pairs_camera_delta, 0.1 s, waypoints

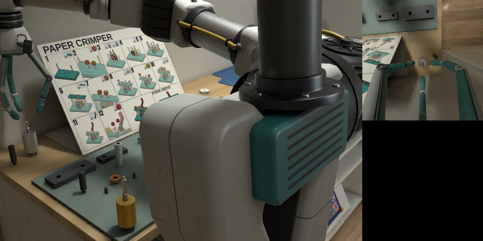R -383 -25 961, 1 92 40, -97 10 -21, 50, tips 0 -31 200, 27 16 200, -27 16 200. Base. Camera 485, -1 -92 -40

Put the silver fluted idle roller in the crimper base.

position x=+0 y=+18 z=+8 rotation rx=+0.1 ry=+8.6 rz=+3.7 grip=-1 thumb thumb_x=+0 thumb_y=+0 thumb_z=+0 index index_x=+1 index_y=+1 index_z=+0 middle middle_x=+0 middle_y=+0 middle_z=+0 | base forward=+0 left=+0 turn_left=+0.0
